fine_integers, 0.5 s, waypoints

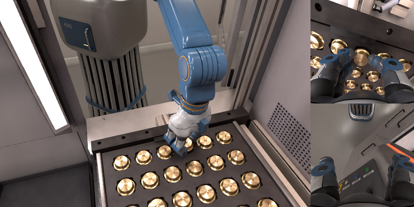R 446 33 404, 0 0 -100, 0 100 0, 115, tips 0 -72 116, 15 70 117, -15 70 117. L 455 640 148, 3 -4 -100, -90 42 -5, 23, tips 0 22 115, 16 -23 118, -16 -23 118. Camera 790 748 596, -63 -37 -68, -49 87 -2
44635,3327,40360,13,-31408,6,11460,0,-7162,11576,1531,7044,11744,-1532,7044,11744,45501,63994,14800,-16792,26433,-748,2267,0,2239,11547,1578,-2254,11764,-1578,-2322,11750

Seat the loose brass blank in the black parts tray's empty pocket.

44615,3312,40368,12,-31413,3,11460,0,-7162,11576,1532,7043,11744,-1532,7043,11744,45412,63946,14447,-16798,26430,-746,808,0,1976,11399,1471,-1830,11593,-1548,-2044,11640
